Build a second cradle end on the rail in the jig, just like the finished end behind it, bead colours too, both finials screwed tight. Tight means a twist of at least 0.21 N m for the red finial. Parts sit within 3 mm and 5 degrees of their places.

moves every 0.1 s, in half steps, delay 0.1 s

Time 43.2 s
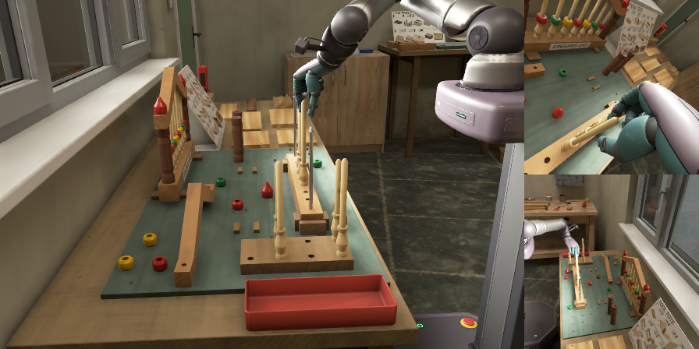C521 R525562529495600507448492585013t515527624i515567625m507543568r490541560l478540555e588491577

R502496500m500500502r500500502
R504480502m500500502r500500502
R504462502m500500502l500500502
R504442502m500500502r500500501
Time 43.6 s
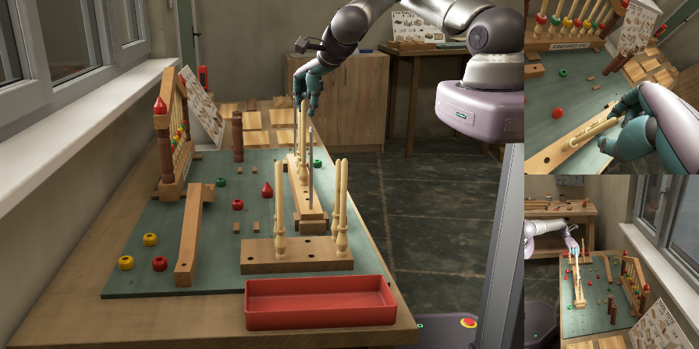C521 R525561529495600507448492585013t515527624i515567625m506543572r490540565l478540557e588490577

R502434494e523452489
R502442466498496500500l501500501e503440472
R499458432498492500500
R503474396498488500500e443444437
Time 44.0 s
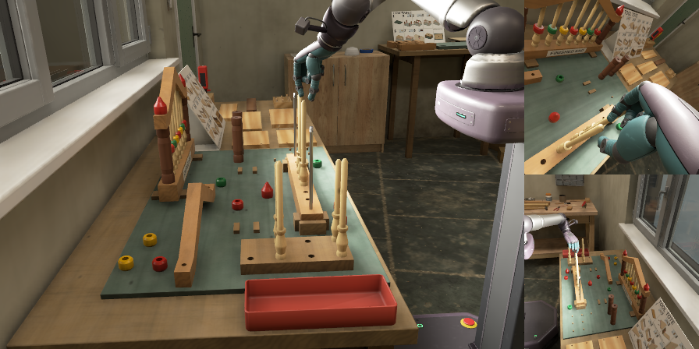C521 R525553529495600507448492585013t515527624i515567625m506543574r490540566l478540559e591483575

R510484380500488498500t500499500i500501500e430444423
R514488373500488498500l500499500
R518492373500488498500e426458410
R518498371498488500500t500499500e426466404
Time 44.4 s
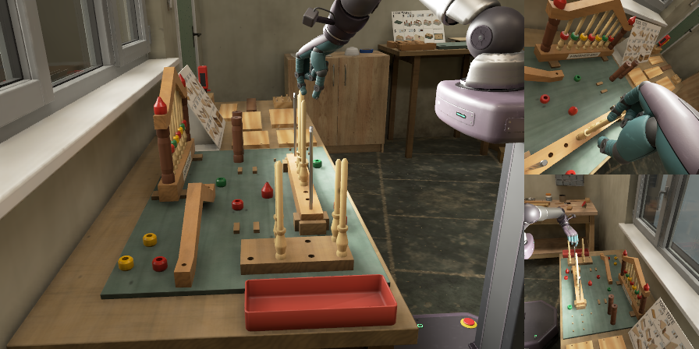C521 R526548509495600506442493581014t515527624i515567625m506543574r490540566l479539559e580473563

R522506369498488500500t500498500i499501500e435454387
R526514369498488498500t500499500e435466385
R528518373498490498500t500499500i500501500e433486387
R530524377498490498500i500501500e429510393
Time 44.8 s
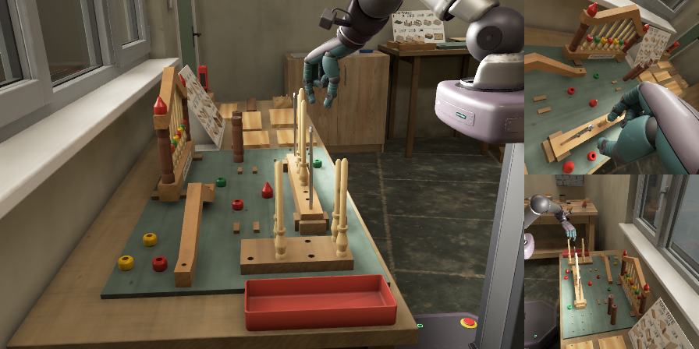C521 R529549486495600505436493577016t515525624i515568625m506543574r490540566l478539559e568466544

R530528379498490500500e431516391
R529534383500488500500e450504380
R529536387498490500500e460504380
R525534403498490498500
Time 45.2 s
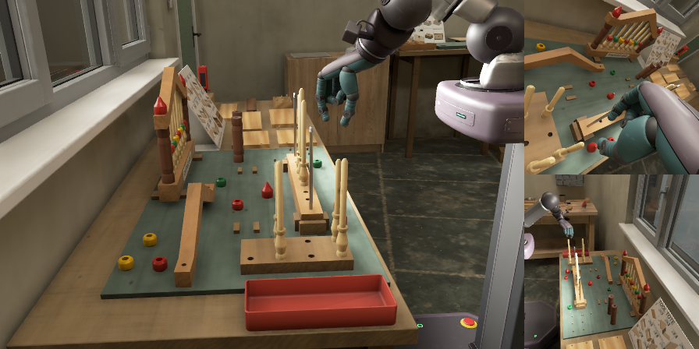C521 R534554465496600504432494573016t515525624i515569625m506543574r490540566l478539559e557468525

R520528425498492498500
R510518456
hold
hold
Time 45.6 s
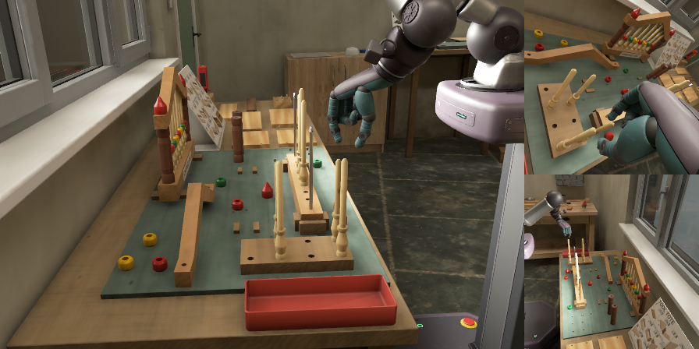C521 R537559450496600504428495569016t515525624i515569625m506543574r490540566l478539559e552470509

hold
R496518504
R490540506
R488556505500498502500
